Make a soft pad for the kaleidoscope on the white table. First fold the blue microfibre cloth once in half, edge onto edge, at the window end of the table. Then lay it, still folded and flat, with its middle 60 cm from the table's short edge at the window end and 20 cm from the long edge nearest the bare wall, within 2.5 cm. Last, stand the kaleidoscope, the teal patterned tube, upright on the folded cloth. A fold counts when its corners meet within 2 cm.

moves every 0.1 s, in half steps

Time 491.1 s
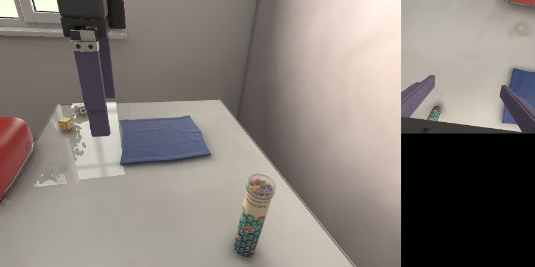C531 R461545337500600500476500597128

R500498500500500500495
R502504506
R504512516500500500485
R509524531
R514536542500498500471
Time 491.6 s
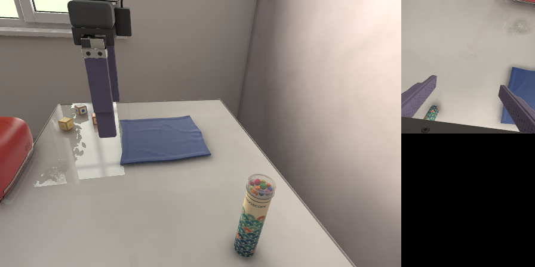C531 R462549341500600500476500597118

R517550558
R521560567500498500470
R524564574
R524568576502498499474
R524568576
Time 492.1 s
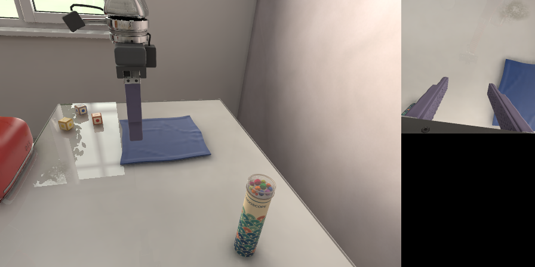C531 R468565359499600499474500596073

R524568576502498499477
R525566578
R525568578501498497481
R524568576
R524570574502498499486
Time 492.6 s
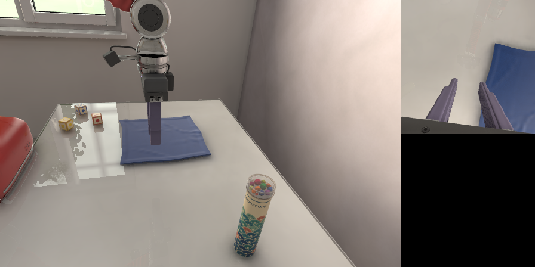C531 R474582377500600499472501596042

R525570572
R523572568502500499497
R518568559
R513560546
R511544530
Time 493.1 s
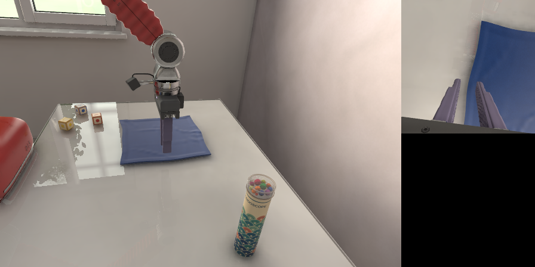C531 R480601394499600500472500596030

R507530519
R504518509
R500506504
hold
hold
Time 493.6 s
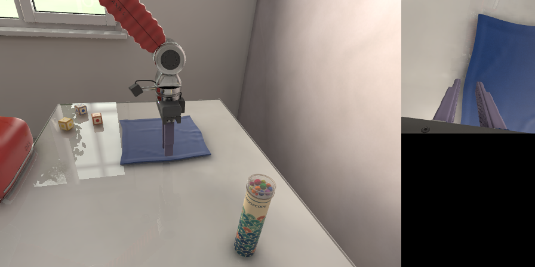C531 R481605396500600500472500596030

hold
hold
hold
R500496500
hold
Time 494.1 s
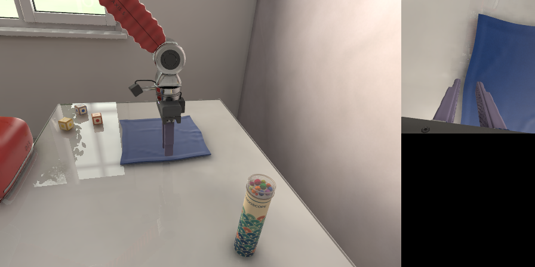C531 R481604396500600500472500596030

hold
hold
R500508496
R501520491
R500532489
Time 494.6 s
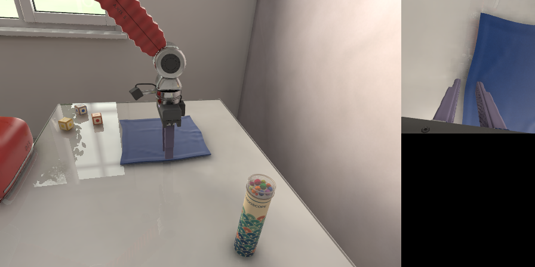C531 R481607395500600500472500596030

R501536491
R500532496
R501524497
hold
hold
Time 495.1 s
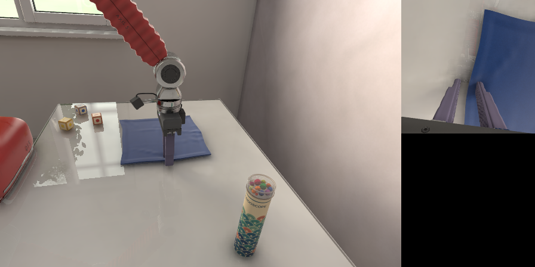C531 R481612394500600501472499596030

hold
R497510503497500499491
R496508506497500499482
R495506510
R495508508498500501473
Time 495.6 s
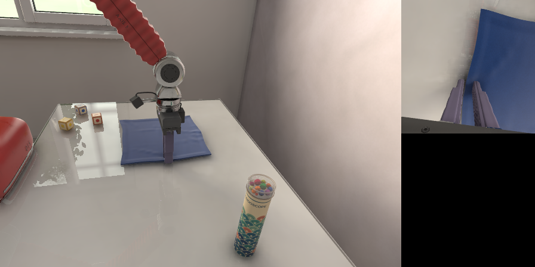C531 R481612396500600501472499596013

R495508508
R495508508
hold
hold
hold
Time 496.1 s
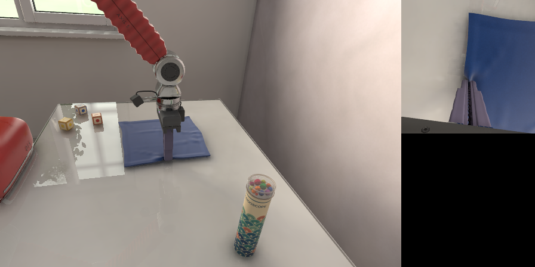C531 R481612397500600500472500596003

R497498497500500500517
R497486493500500500520
R499480492
R501476491500500500525
R503472490
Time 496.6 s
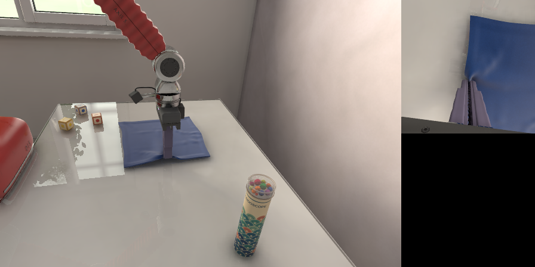C531 R481609396500600500472500596003

R504470488500500500527
R503472490
R501480491
R500488496
hold
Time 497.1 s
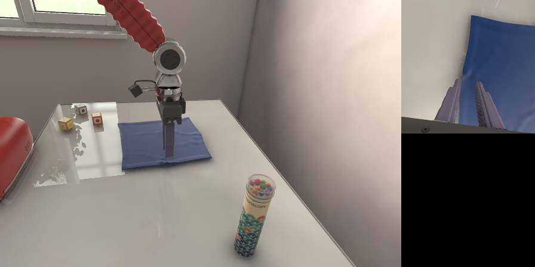C531 R481604393500600500472500596027

hold
hold
hold
hold
R503508490500498500500
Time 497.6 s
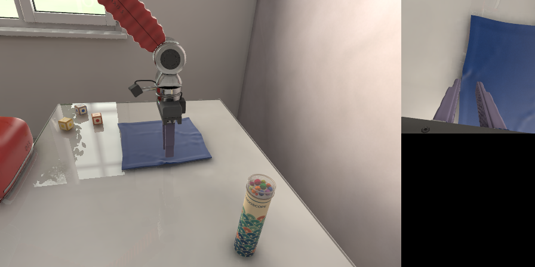C531 R481604393500600500472500596030

R506520481500496500500
R506532476
R505534479500498500500
R503532486
R502524495
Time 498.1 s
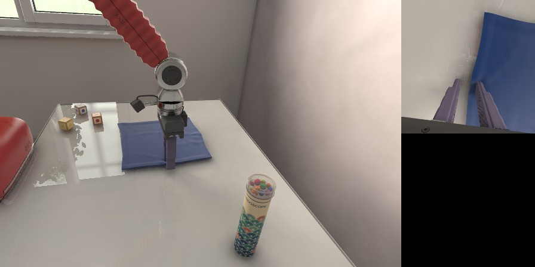C531 R483611389500600500470500595030

R500512500
hold
hold
R497508503497500499492
R496508508497500499483
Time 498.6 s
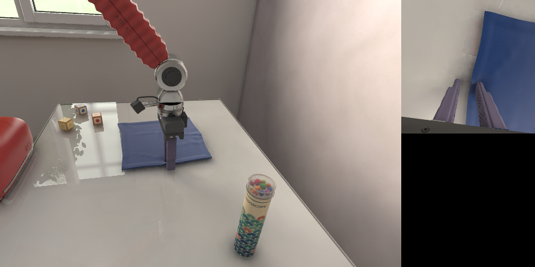C531 R483612389500600501470500595030

R495508510
R493508511500500500474
R495508508
R494508507
R495508504
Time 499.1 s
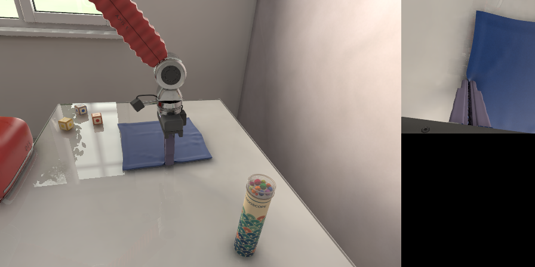C531 R482612392500600501470500595003

hold
hold
R495496504
R493484509
R493472515
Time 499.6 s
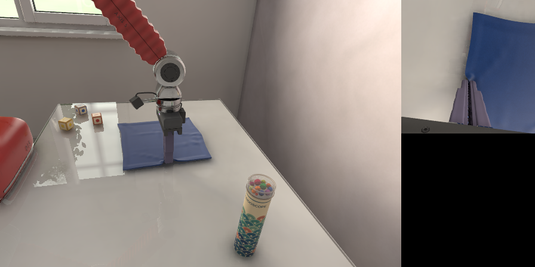C531 R481610393500600500470500595003

R491464522
R488466537
R484474553
R475480571
R470486586
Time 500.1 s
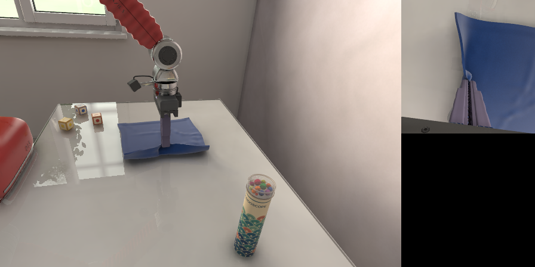C531 R477604406500600500470500595003

R467488595
R467490600
R466492603
R464494603
R466494603
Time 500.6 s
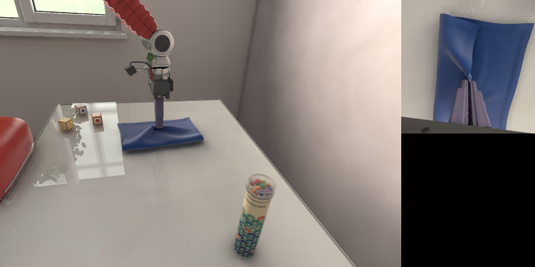C531 R469602432500600500470501595003

R466496598
R472496585
R475498571
R483498551
R489498532
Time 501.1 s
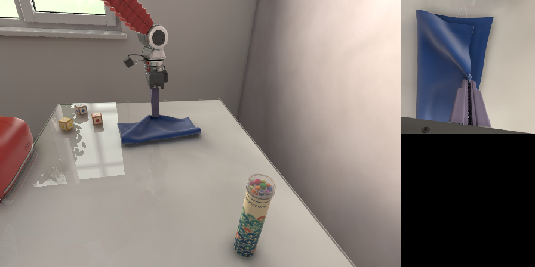C531 R463602450500600500469500595003

R495498515
R498498505
hold
hold
R495498508
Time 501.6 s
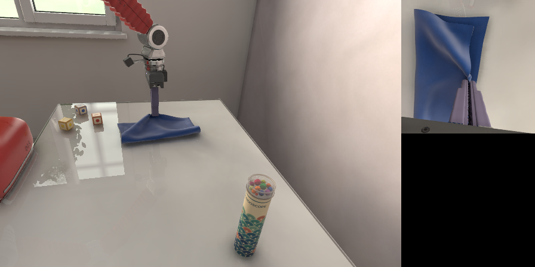C531 R462602452500600500470500595003

R491498516
R488502524
R486506526
R488516524
R491522516
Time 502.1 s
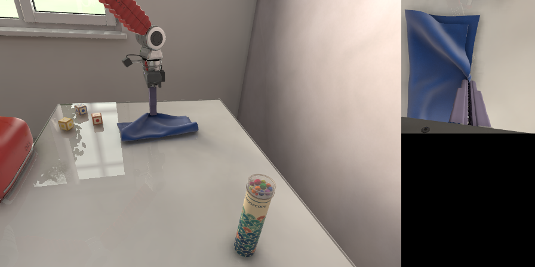C531 R460605457500600500470500595003

R496516508
R499504503
hold
hold
R499508503498500501521
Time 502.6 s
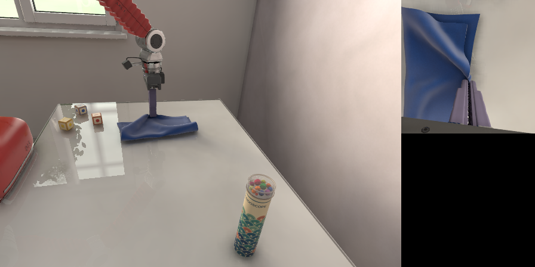C531 R459606458500600500470500595003

R498516505
R497514503
hold
hold
hold
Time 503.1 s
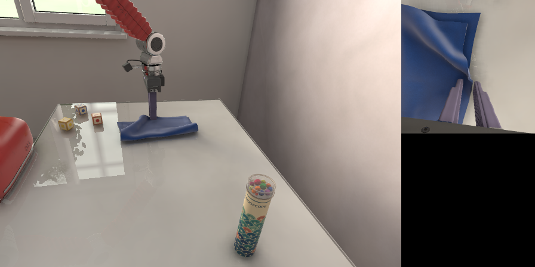C531 R459609459500600500469500595021

hold
hold
R500484500
R497470499500500500504
R481460490
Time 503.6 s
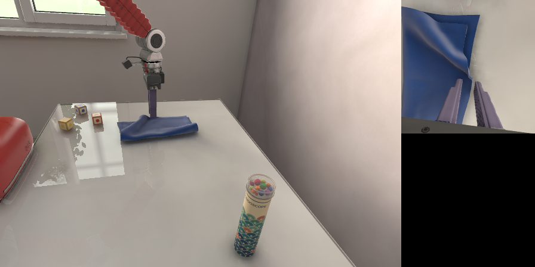C531 R459605459500600500470500595024

R462462478
R438474466
R422490457
R422500457
R435502464
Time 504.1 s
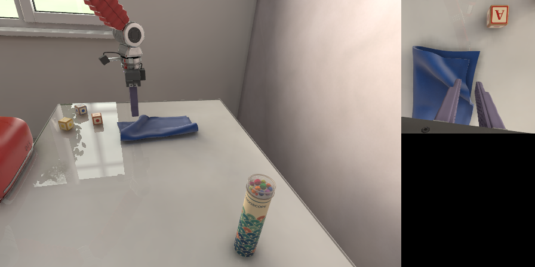C531 R442602450500600500469500595028

R454500474
R470498483
R484498491
hold
hold
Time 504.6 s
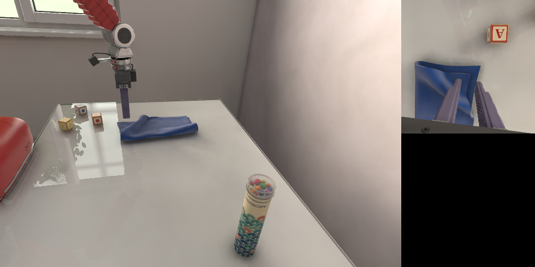C531 R437602446500600500470500595028

hold
R502510499500500500497
R504522499
R503532497
R501534497
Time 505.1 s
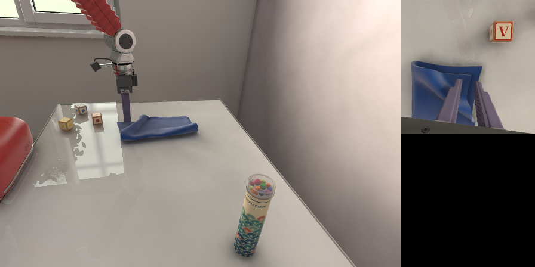C531 R437607446500600499469500595025

R499530498
R500522500502500499489
R502512495
R504502492500500500492
R504500488500500500493
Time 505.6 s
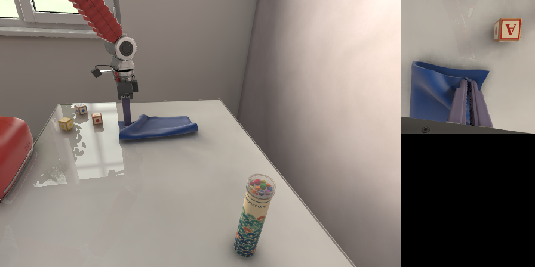C531 R438611445500600500469500595006

R502502489
R501500491500500500495
hold
hold
hold
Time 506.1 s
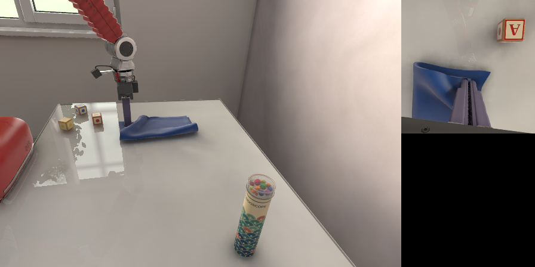C531 R438611444500600500470500595003

R496488500
R492474501
R478470510
R466476517
R468494516
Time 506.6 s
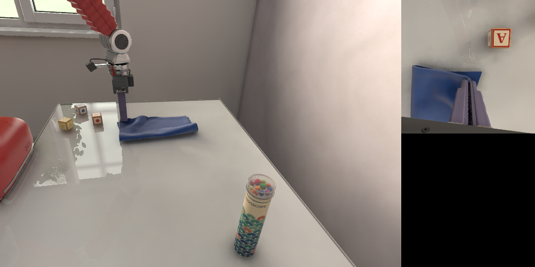C531 R433606446500600500469500595003

R480510510
R493512503
hold
hold
R500500500500500500521
R500504500
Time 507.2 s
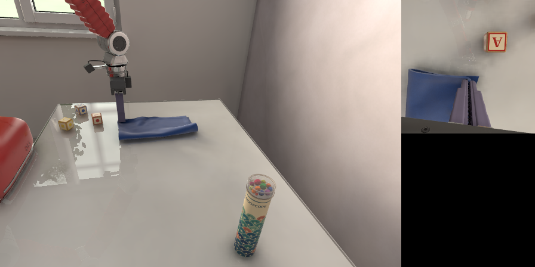C531 R432608447500600500469500595003

hold
hold
hold
hold
hold
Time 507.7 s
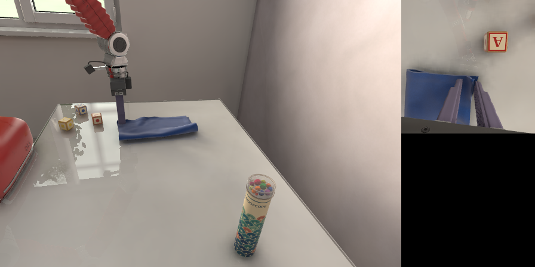C531 R432609447500600500469500595024

hold
R500486500
R502472499500500500507
R509456496
R521450488500500500510
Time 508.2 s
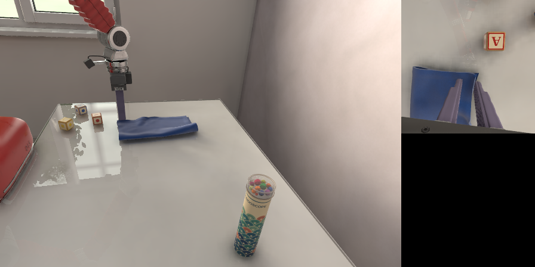C531 R433603447500600500469500595024

R548462475
R574482464500500500513
R589498458
R590502456500500500503
R590504456
